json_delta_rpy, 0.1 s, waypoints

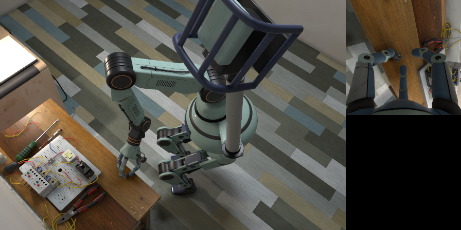R 333 201 37, 31 62 -72, 94 -7 34, 44, tips 0 -30 146, 26 15 146, -26 15 147. Camera 225 747 1394, -8 -53 -84, -100 7 6

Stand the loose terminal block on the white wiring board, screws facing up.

{"arm": {"position": {"x": 3.2, "y": 7.3, "z": -10.3}, "rotation": {"roll": -0.1, "pitch": 0.0, "yaw": -0.1}, "thumb": {"thumb_x": 0.0, "thumb_y": 0.5, "thumb_z": -0.4}, "index": {"index_x": -1.0, "index_y": -0.3, "index_z": -0.6}, "middle": {"middle_x": -0.2, "middle_y": -0.3, "middle_z": -0.3}}}
